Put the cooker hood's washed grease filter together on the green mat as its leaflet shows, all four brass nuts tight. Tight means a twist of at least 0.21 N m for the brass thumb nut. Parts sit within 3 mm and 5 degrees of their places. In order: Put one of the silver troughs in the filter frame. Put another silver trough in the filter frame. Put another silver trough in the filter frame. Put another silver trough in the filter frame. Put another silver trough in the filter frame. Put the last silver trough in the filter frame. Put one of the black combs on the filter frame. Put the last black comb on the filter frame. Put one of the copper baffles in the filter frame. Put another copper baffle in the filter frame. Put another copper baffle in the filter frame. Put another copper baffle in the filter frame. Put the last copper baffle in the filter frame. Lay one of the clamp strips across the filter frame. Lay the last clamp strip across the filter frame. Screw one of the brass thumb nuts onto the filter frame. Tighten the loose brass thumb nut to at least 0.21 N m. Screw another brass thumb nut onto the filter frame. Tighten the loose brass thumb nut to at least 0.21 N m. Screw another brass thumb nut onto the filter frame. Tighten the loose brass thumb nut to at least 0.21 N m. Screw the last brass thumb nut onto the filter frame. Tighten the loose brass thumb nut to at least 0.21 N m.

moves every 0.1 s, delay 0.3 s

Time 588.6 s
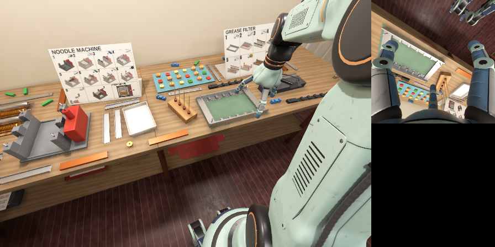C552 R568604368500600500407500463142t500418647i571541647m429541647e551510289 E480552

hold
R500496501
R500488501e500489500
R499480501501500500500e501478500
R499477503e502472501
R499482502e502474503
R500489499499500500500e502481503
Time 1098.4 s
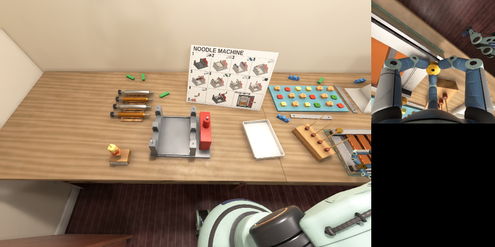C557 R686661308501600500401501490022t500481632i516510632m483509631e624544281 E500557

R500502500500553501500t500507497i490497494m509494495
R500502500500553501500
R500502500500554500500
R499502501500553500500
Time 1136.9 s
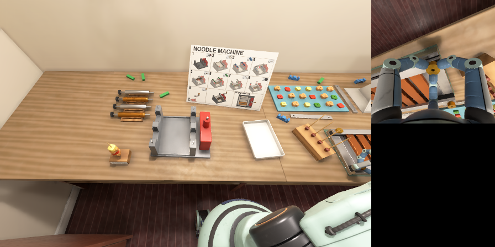C557 R686662308500600500436500577020t500481631i516508631m485509631e624544281 E500557

R500498500500553500500t500509495m513491491
R500498500500553500500
R500498500500553500500
R500498500500554500500
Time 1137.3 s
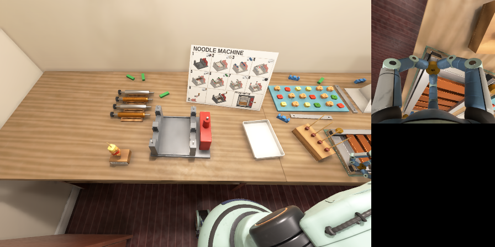C557 R686662308500600500510500599020t500481631i516508631m484509631e624544281 E500557

R500498500500541500500
R500498500500519500500t500508495i486495491m512491491
hold
Ri487496491
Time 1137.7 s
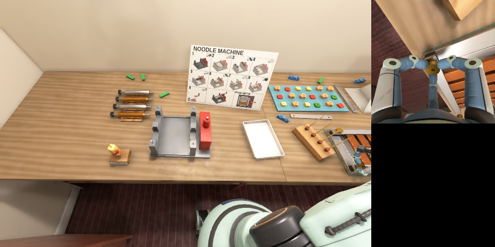C557 R686662308500600500583500555021t500481631i516508631m484509631e624544282 E500557

hold
hold
hold
R499497499
hold
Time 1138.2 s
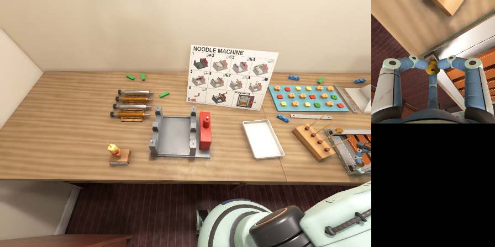C557 R686662308500600500588500547021t500481631i516508631m484509631e624544282 E500557

hold
R499497499500497500500t500504498i493497496m506495496
R499497499500490500500t500501500i499500500m501500500
R499497499500473500500t500498500i502501500m499501500
R500498500500457500500t500496499i503501499m497502499
R500499500500449500500t500493500i505502499m495503499
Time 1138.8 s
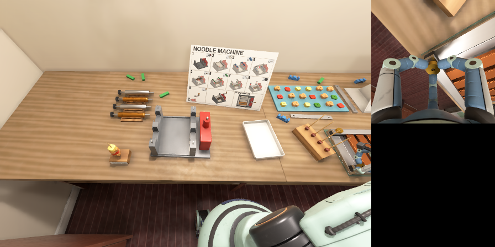C557 R685662308500600500587500549021t500481631i516509631m484509631e623544282 E500557

R500500500500448501500t500495501i506503500m495504500
R500500500500448501500i504502501
R500501500500449500500m499501501
R500500500500448500500
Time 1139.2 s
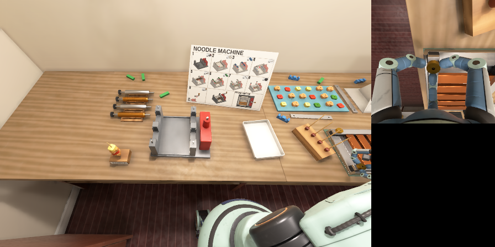C557 R686661308500600500539500592032t500475632i520511631m479511631e623544281 E500557

R499500500500448500500
R500500500500448500500
R500500500500448500500
R500500500500448500500
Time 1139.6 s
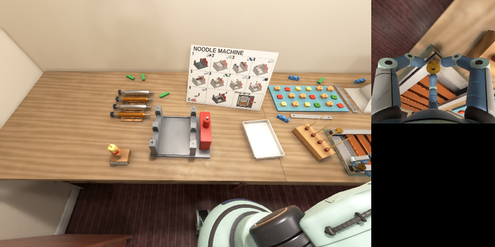C557 R686661308500600500463500593037t500474632i523513632m477513632e624544281 E500557

R500500500500448500500
R500500500500448500500
R500500500500451500500
R500500500500470500500
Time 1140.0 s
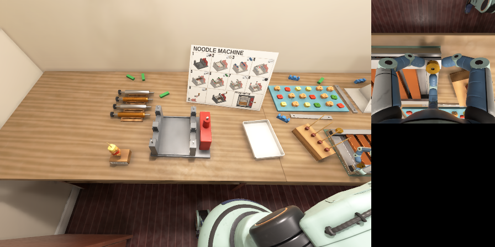C557 R686661308500600500409500540037t500474632i523513632m477513633e624544281 E500557

hold
R500500500500499500500
hold
Rt500507500i495498500m505497500
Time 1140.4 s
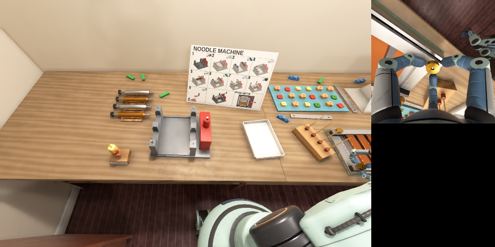C557 R686661308500600500401500485037t500474632i523513632m477513633e624544281 E500557

Rt500512500i490495500m510494500
R500501500i490494500m510494500
Rt500502498i495497497m506497496
Rt500509491i487492488m515491486
Rt500517485i478487478m523486476
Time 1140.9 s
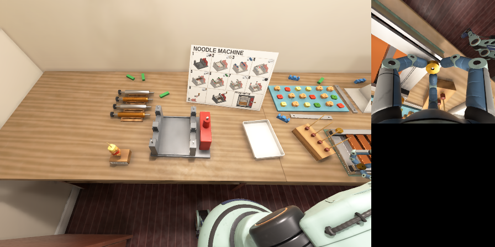C557 R686661308500600500401500485027t500480633i519511632m481511633e624544281 E500557

R500500500500504500500t500514490i482490485m519488483
R500499500500522500500t500512492i485491488m517490486
R500499500500542500500
R500499500500552500500t500513491i484490486m518489485
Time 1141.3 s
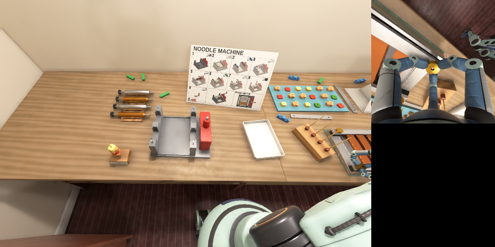C557 R686662308500600500401500485022t500481631i516509631m484510632e624544281 E500557

R500499500500553500500t500515490i481489484m520487482
R500499500500554500500t500517488i479488481m522486479
R500499499500554500500t500518487i478487479m523485477
R500499499500554500500
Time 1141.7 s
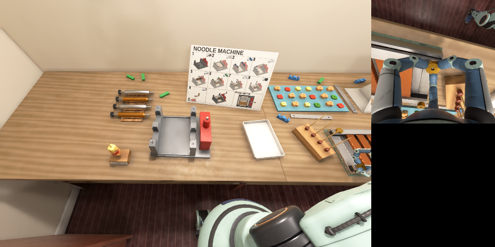C557 R685662308500600500407500537022t500481631i516509631m484510632e624544281 E500557

R500499499500554500500
R500499499500553500500
R500499499500552500500
R500499499500552500500
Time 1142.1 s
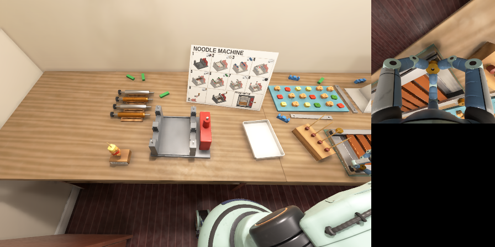C557 R685662308500600500463500593022t500481631i516510631m483510632e624544281 E500557

R500499499500550500500
R499499499500531500500
R499499499500512500500
hold
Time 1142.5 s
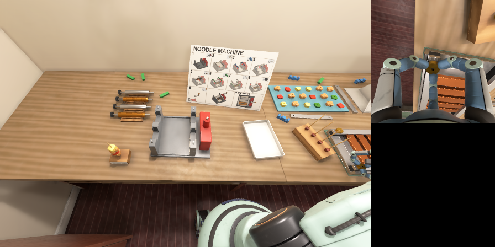C557 R686662308500600500541500591022t500481631i516510631m484510632e624544281 E500557

hold
R499499499500520500500
R499499499500537500500
R499499499500528500500
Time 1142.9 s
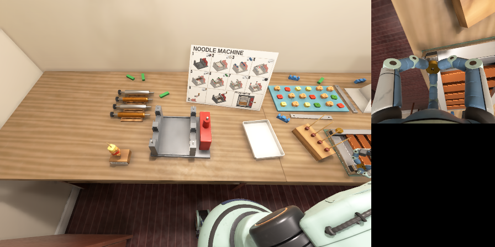C557 R686662308500600500565500576022t500481631i516509631m484510632e624544281 E500557

hold
Rm521482478
hold
Rt500514490i481490485m516485484
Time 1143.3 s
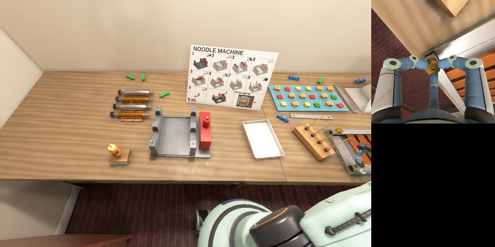C557 R686662308500600500587500549022t500481631i517509631m485511632e624544281 E500557

Rt500505497i493496496m506494495
Rt500499500i501500500m499501500
Rt500497500i503502500m497502500
Rt500494500i504503500m496503500
Rt500493500i505504500m494502500
Rt500496501i503503501m494501500
Rm496499501
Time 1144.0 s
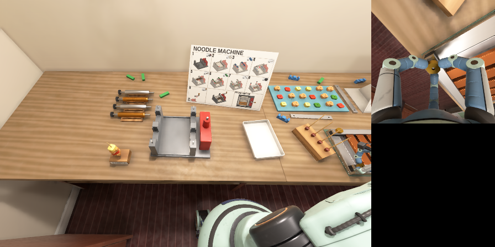C557 R686661308500600500588500548025t500480632i519509632m484513632e624544281 E500557

R500500500500497500500
R500500500500478500500
R500500500500458500500
R500500500500448500500
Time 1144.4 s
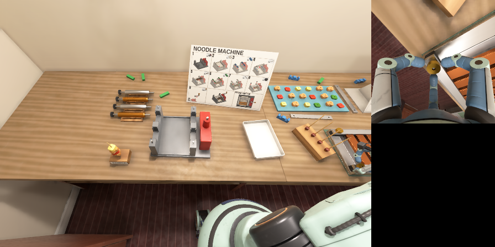C557 R685661308500600500588500548037t500474632i523513632m477514632e624544281 E500557

R500500500500446500500
R500500500500447500500
R500500500500446500500
R500500500500446500500
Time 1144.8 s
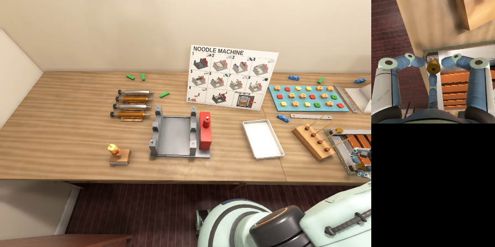C557 R685661308500600500560500580037t500474632i523513632m477513633e624544281 E500557

R500500500500449500500
R500500500500469500500
hold
hold
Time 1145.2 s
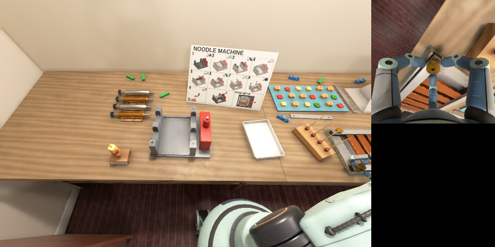C557 R685661308500600500484500599037t500474632i523513632m477513633e624544281 E500557

R500500500500500500500
hold
hold
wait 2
R500501500
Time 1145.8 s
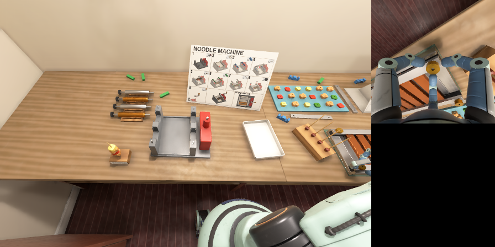C557 R685661308500600500449500586037t500474632i523513632m477513633e624544281 E500557

R500502500
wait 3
R501499501t500512500i490494500m511494500
hold
Rt500502500i498499500m503499499
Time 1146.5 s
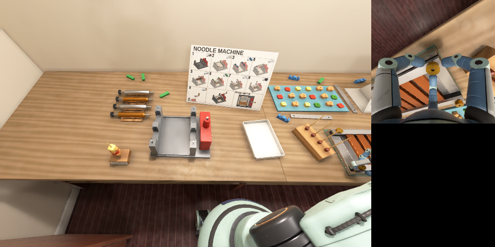C557 R685662308500600500449500586037t500474632i523513632m477513633e624544281 E500557

R499501500500503500500t500504495i493496494m507496493
R499501500500516500500t500512490i483490485m517490484
R500500500500529500500t500520485i476486476m525485475
R500499500500536500500i476487478m524486478
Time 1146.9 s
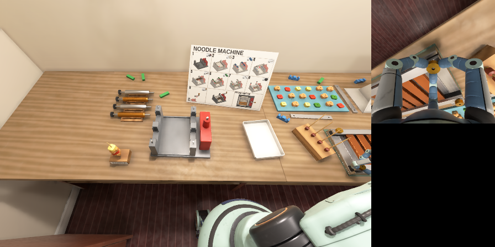C557 R686662308500600500449500586024t500480633i518510633m482510634e624544282 E500557

R499498500500534500500t500518488i476488480m522486480
R499498500500522500500t500517488m521486481
R499498500500508500500
hold
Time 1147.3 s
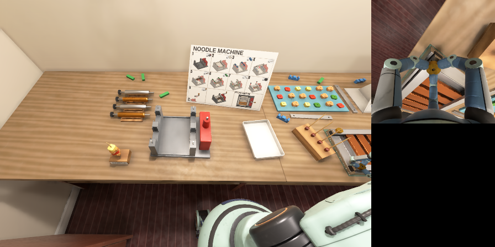C557 R686662308500600500489500599020t500483630i517508630m486509630e624545282 E500557

hold
R499498501500517499500
R499498501500534499500
R499498501500540500500
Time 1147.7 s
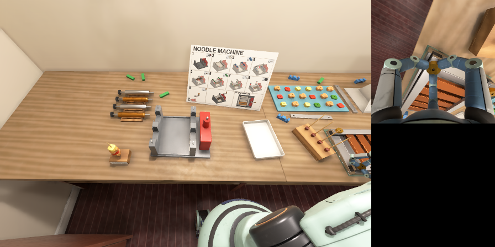C557 R686662308500600500502500600020t500483630i517508630m485509630e624545282 E500557

R499498501500537500500
R499498501500524500500
R499498501500509500500
Ri473491479m519485482
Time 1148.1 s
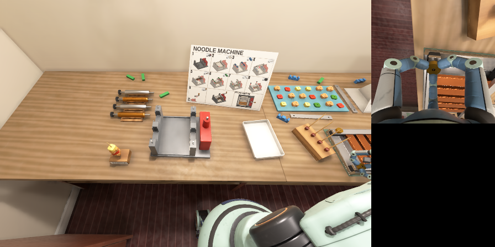C557 R686662308500600500540500592019t500483631i517508630m485508630e624545282 E500557

hold
Rt500513491i478493485m515488487
R499499502t500505497i491497496m506495496
R499500502t500499500i500500501m499500500
Rt500497500i502501500m498501500
Rt500496500i503502500m496502500
R499500501t500497499
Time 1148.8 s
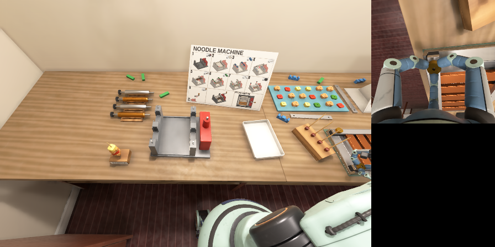C557 R686662308500600500558500582021t500482631i520506631m487510631e624545282 E500557

R500497500i501501500
R500492500
R500488500t500500501i500501500m498501500
R500482500t500499502i499503501m497500501
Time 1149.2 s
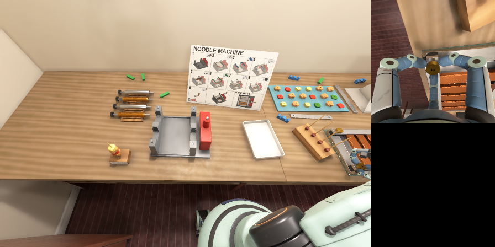C557 R686662308500600500558500581029t500477631i522508631m483512631e624545282 E500557

R500478500i499504501m497500501
R500479500t500499501
R500483500m498500500
R500490500m499500500
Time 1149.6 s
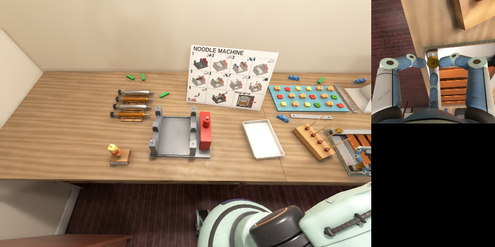C557 R686656308500600500558500581031t500476632i522510632m481513632e622542281 E500557

hold
hold
hold
R500487500t500492502i511506506m489506506
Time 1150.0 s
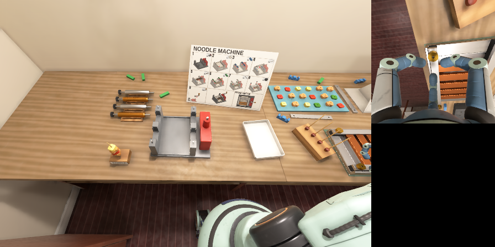C557 R686650309500600500558500581033t500475633i521512632m479513632e620538280 E500557

R499471499t500486510i519511514m481511514
R493457496t500478514i516510512m484509512
R485451493t500484510i511507507m489506507
R474451488
R465458485
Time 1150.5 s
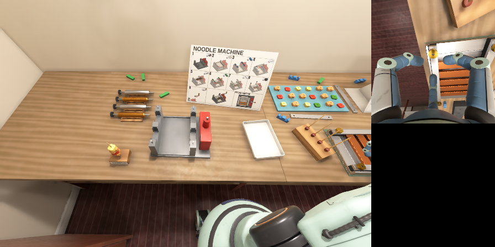C557 R685644308500600500558500581052t500468637i531517640m469518639e618535279 E500557

R460469482
R459480481
R465491484
R473496489
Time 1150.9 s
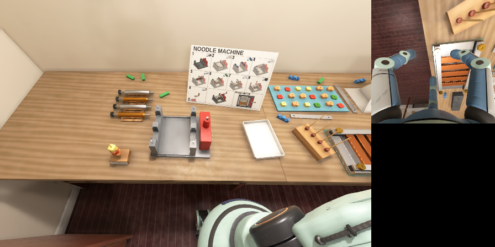C557 R675624303501600500558500581079t500452647i541524647m459524646e604521273 E500557

R485499494
hold
hold
hold
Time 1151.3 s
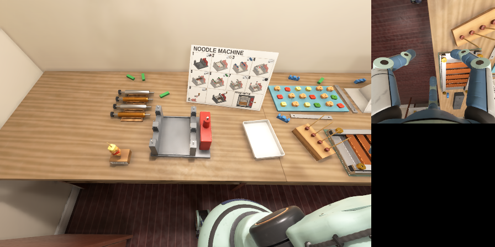C557 R661618296501600500558499581080t500452647i541524647m459524646e591512267 E500557

hold
hold
hold
hold
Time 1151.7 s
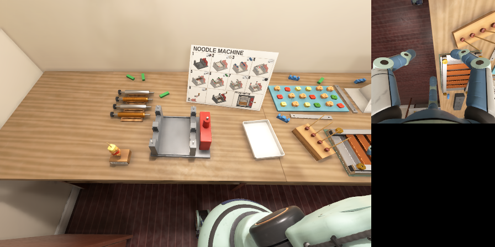C557 R659618296500600500558500581080t500452647i541524647m459524646e590512267 E500557

hold
hold
hold
hold
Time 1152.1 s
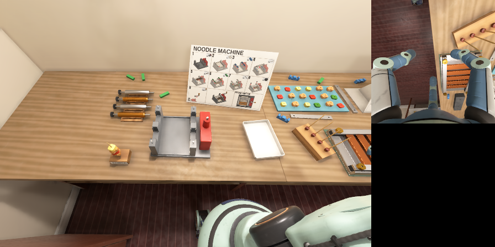C557 R659618296500600500558500581080t500452647i541524647m459524646e590512267 E500557

hold
hold
hold
hold
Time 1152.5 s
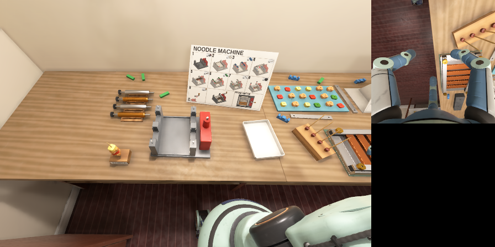C557 R659618296500600500558500581080t500452647i541524647m459524646e590512267 E500557

done
